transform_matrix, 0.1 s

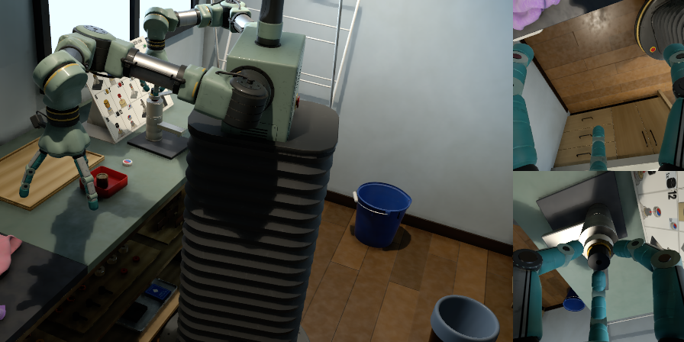R 431 -372 1005, 0 0 -100, 40 -92 0, 39, tips 0 -28 146, 24 14 146, -24 14 146. L 348 492 1138, 0 0 -100, 0 -100 0, 142, tips 0 82 147, 71 -41 147, -71 -41 147. Base. Camera -110 1422 1786, 7 -86 -50, -98 -15 11
right matrix: 0.918 0.397 -0.002 0.431 0.397 -0.918 0.000 -0.372 -0.001 -0.001 -1.000 1.005; gripper: 0.039; thumb: 0.000 -0.028 0.146; index: 0.024 0.014 0.146; middle: -0.024 0.014 0.146
left matrix: 1.000 0.000 -0.002 0.348 0.000 -1.000 0.000 0.492 -0.002 0.000 -1.000 1.138; gripper: 0.142; thumb: 0.000 0.082 0.147; index: 0.071 -0.041 0.147; middle: -0.071 -0.041 0.147
base: 0.000 0.000 0.000

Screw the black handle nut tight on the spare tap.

right matrix: 0.503 0.865 -0.002 0.431 0.865 -0.503 0.000 -0.373 -0.001 -0.002 -1.000 1.006
left matrix: 1.000 0.000 -0.003 0.348 0.000 -1.000 0.000 0.492 -0.003 0.000 -1.000 1.138
